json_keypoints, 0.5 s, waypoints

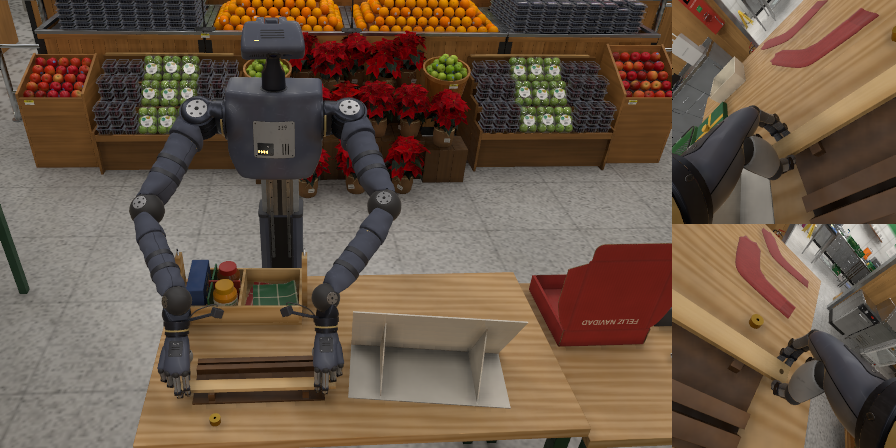R 703 -209 42, 0 0 -100, 100 2 0, 27, tips 15 25 124, 24 67 126, 6 67 125, -10 40 65, -21 39 59. L 694 137 42, 0 0 -100, -100 -2 0, 26, tips 15 -28 124, 23 -69 125, 6 -69 125, -10 -40 63, -21 -39 57. Base. Camera 1730 110 1231, -83 4 -56, 4 100 2
{"right": {"points": [703.1, -209.1, 162.1, 679.2, -209.6, 42.2, 726.0, -208.5, 42.0], "thumb": [15.1, 25.4, 124.0], "index": [23.7, 67.1, 125.7], "middle": [6.2, 67.5, 124.8], "ring": [-10.1, 40.4, 65.0], "little": [-21.5, 39.2, 58.7]}, "left": {"points": [693.6, 136.3, 162.0, 670.6, 136.0, 42.0, 716.8, 137.1, 42.0], "thumb": [14.7, -27.7, 123.8], "index": [23.5, -68.9, 125.3], "middle": [6.1, -69.1, 124.9], "ring": [-9.7, -40.2, 63.2], "little": [-20.9, -39.0, 57.0]}, "base": [0.0, 0.0, 0.000]}

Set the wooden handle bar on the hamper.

{"right": {"points": [703.4, -209.0, 177.6, 687.4, -209.4, 57.7, 718.4, -208.6, 57.6], "thumb": [17.5, 52.7, 114.9], "index": [21.8, 50.4, 121.0], "middle": [5.8, 54.1, 120.1], "ring": [-10.0, 40.3, 59.7], "little": [-20.4, 40.2, 54.6]}, "left": {"points": [693.1, 135.4, 177.6, 677.7, 135.3, 57.6, 708.8, 136.0, 57.6], "thumb": [18.1, -56.1, 113.3], "index": [21.6, -53.8, 120.9], "middle": [5.5, -54.0, 119.4], "ring": [-9.7, -40.1, 58.6], "little": [-20.6, -39.8, 52.7]}, "base": [0.1, 0.0, 0.000]}
